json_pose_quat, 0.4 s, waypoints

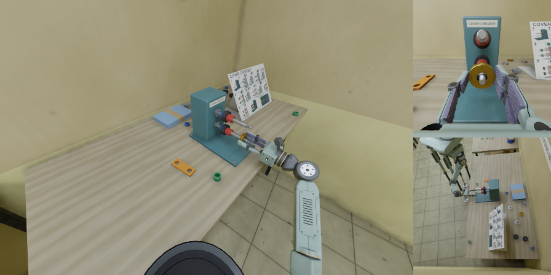R 662 -282 96, 82 57 0, 57 -82 -1, 52. Base. Head -12 40. Camera 240 -17 505, 75 -15 -64, -20 -98 0
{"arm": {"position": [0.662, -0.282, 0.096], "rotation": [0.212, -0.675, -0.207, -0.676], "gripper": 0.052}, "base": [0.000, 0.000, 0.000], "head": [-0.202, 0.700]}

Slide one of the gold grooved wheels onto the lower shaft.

{"arm": {"position": [0.671, -0.275, 0.097], "rotation": [0.213, -0.673, -0.209, -0.677], "gripper": 0.040}}
